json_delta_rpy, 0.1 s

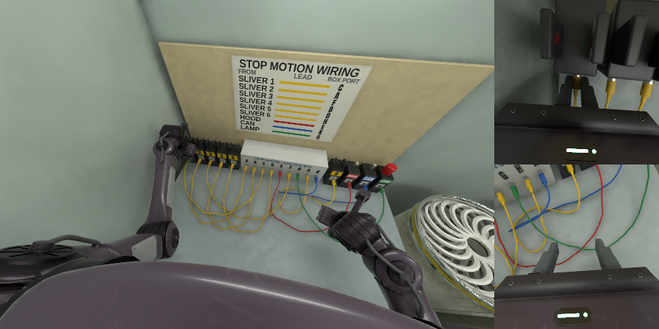R 365 -228 147, 50 -18 -85, -34 -94 0, 60. L 584 384 67, 25 9 -97, -3 -99 -10, 13. Base. Head 10 52. Camera 122 13 679, 61 11 -79, 17 -98 0

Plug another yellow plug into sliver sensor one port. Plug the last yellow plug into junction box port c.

{"right": {"position": {"x": 0.6, "y": 0.1, "z": -0.2}}, "left": {"position": {"x": -1.6, "y": -0.1, "z": -0.4}, "grip": 0.00}, "base": {"forward": 0.2, "left": 0.0, "turn_left": -0.1}}
